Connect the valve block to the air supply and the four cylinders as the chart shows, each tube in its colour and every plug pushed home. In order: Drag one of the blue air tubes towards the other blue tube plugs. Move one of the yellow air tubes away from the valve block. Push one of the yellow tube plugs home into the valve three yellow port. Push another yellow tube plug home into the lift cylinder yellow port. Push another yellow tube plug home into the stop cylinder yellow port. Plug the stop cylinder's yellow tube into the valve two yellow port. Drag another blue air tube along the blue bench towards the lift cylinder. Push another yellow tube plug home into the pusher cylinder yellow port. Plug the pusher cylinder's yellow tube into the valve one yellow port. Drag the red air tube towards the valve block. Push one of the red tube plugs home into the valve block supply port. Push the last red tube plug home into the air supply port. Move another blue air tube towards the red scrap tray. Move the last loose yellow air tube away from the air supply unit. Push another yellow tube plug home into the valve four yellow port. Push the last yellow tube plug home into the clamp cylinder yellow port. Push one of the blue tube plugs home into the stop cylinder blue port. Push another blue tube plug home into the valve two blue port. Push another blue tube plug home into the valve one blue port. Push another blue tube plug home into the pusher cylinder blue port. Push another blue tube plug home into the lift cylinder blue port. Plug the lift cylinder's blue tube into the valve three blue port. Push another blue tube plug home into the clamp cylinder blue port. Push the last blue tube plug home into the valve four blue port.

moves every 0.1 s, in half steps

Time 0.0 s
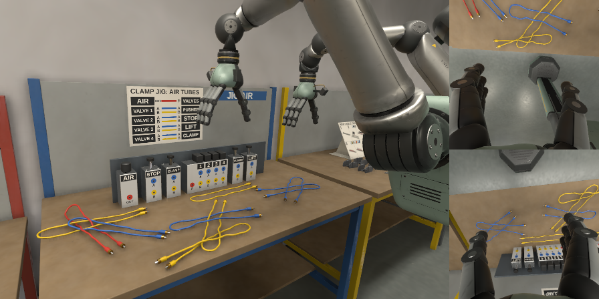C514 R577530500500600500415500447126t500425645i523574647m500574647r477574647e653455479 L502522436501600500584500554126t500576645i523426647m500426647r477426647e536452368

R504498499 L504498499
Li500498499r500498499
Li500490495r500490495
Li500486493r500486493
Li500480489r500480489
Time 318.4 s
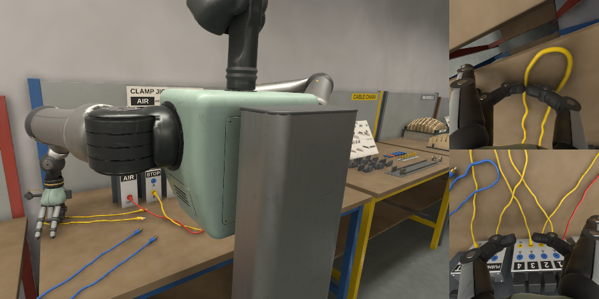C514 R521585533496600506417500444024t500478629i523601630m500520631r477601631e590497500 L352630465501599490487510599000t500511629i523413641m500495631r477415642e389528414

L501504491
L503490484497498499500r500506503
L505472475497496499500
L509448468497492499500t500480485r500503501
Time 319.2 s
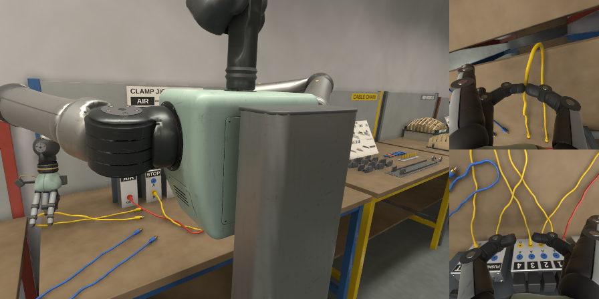C514 R521585533496600506417500444024t500478629i523601630m500520631r477601631e590497500 L356611453504599484473516595000t500511629i523413641m500495632r477422645e381515402

L528434449497478499500e483438447
L531440446497476499500e486448448
L535444445499476498500e488452441
L538452442499474498500e488460437
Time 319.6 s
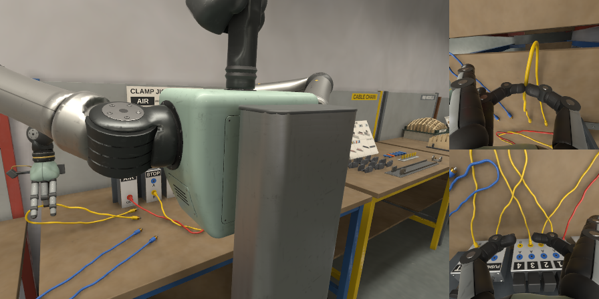C514 R521585533496600506417500444024t500478629i523601630m500520631r477601631e590497500 L363598441507599485457517589000t500511629i523413641m500495632r477422645e377502387

L546462439499470498500e487476433
L550476440500468500500e487492431
L554486439499466503500e489496432
L559496440499464503500e493496439
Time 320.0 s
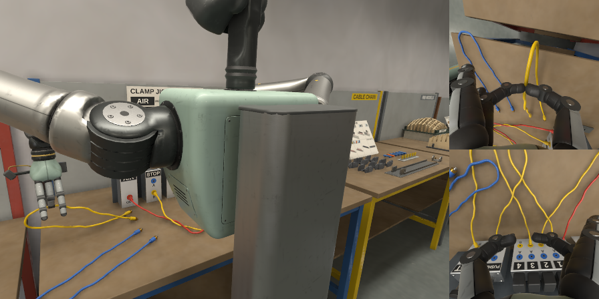C514 R521585533496600506417500444024t500478629i523601630m500520631r477601631e590497500 L374594428509599487436516575000t500511629i523413641m500495632r477422645e374499370

L564504442501462502500e494506441
L564510444501462502500e495514443
L562514445498464501500
L563520447498464501500
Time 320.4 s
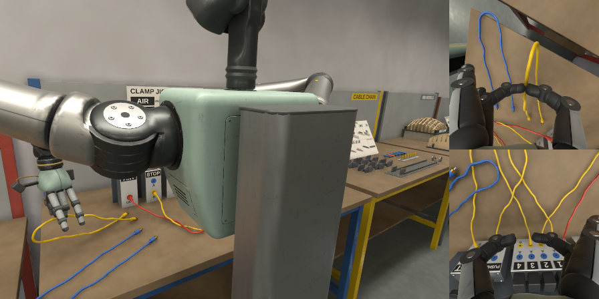C514 R521585532496600506417500444024t500478629i523601630m500520631r477601631e590497501 L388597417511599490417515554000t500511629i523413641m500495632r477422645e373501356

L565526452499466503500
L565532459499468503500
L566538462498470501500
L564542465498472501500
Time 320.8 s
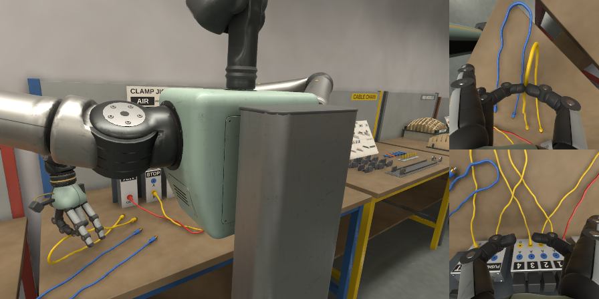C514 R521585532496600506417500444024t500478629i523601630m500520631r477601631e590497501 L402605408511599491406513532000t500511629i523413641m500495632r477422645e372507349

L563542467498472501500
L561544468498474501500
L561546468498474501500
L558548471498474501500
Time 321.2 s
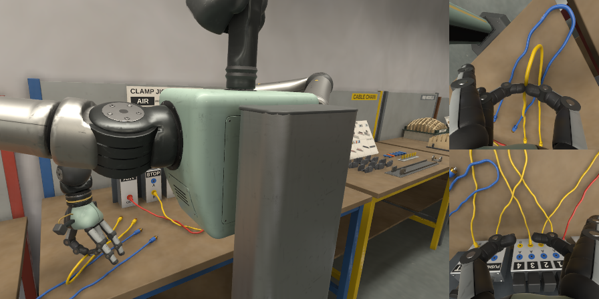C514 R521585533496600506417500444024t500478629i523601630m500520631r477601631e590497501 L414614402511599492402513515000t500511629i523413641m500495632r477422645e371512351

L555550474500476500500e495540516
L547548477500482500500e495540516
L534540483500486500500e496536514
L527532487500490500500e497534511
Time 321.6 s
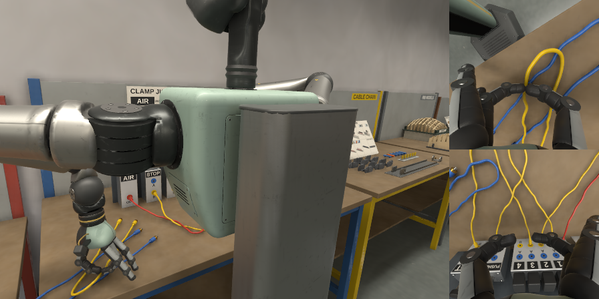C514 R521585533496600506417500444024t500478629i523601630m500520631r477601631e590496501 L425625397512599493401512499000t500511629i523413641m500495632r477422645e370520355

L518522490500494500500e497528503
L509512495500496500500e498516501
Re496498499 L503502497e499502498
hold
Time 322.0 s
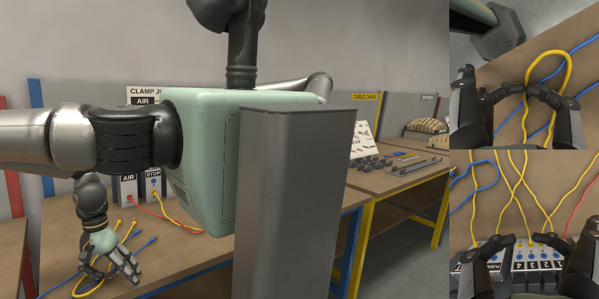C514 R521585533495600506417500444024t500478629i523601630m500520631r477601631e590496501 L426627397512599493401512497000t500511629i523413641m500495632r477422645e370524355

hold
L500498500
hold
hold
